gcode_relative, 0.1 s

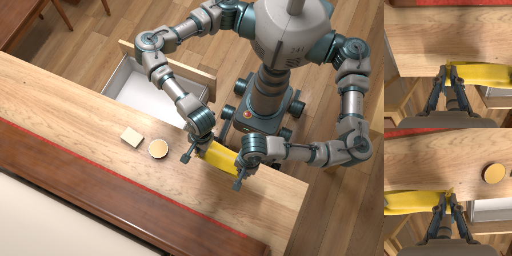R 549 -106 953, 10 1 -99, -7 -100 -1, 8. L 559 58 951, 10 -1 -99, -5 -100 0, 9. Base. Camera 879 81 2112, -32 -20 -93, -43 90 -5

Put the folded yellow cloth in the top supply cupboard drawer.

T1 G91 G1 X0.0 Y0.8 Z0.1 A0.0 B0.0 C0.0 S5.5
T2 G91 G1 X0.1 Y0.7 Z-0.1 A0.0 B0.0 C0.0 S5.3
M100 (base) 0.0 -0.1 -0.8
